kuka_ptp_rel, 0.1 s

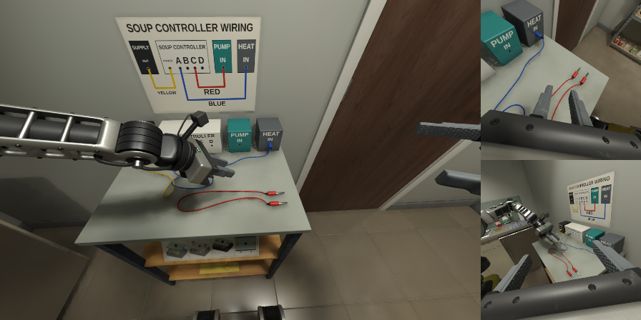R joints -13 38 59 125 -52 89 -40, 288 -312 1146, 48 87 -14, 88 -48 3, 110. L joints 104 44 -115 125 -117 29 34, 411 18 991, 33 -64 -69, -89 -45 -1, 30. Torso joints 430. Base. Camera 122 -5 1306, 71 -4 -70, -5 -100 0

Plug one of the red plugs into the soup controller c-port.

L: PTP_REL {A1 -1.35, A2 -4.33, A3 -0.71, A4 -3.68, A5 2.25, A6 -2.40, A7 -3.75}
